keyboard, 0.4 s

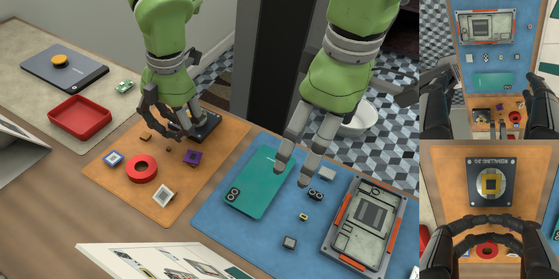R -67 459 446, 0 100 -1, 84 0 -54, 0, tips 18 -8 130, 18 5 130, -18 11 130, -18 -10 130. L 158 354 326, 0 100 0, -60 0 -80, 126, tips 18 74 147, 18 -74 147, -18 -74 147, -18 74 147. Camera 497, 1 74 68, 100 -1 0

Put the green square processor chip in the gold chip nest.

R> d15 w22 e1
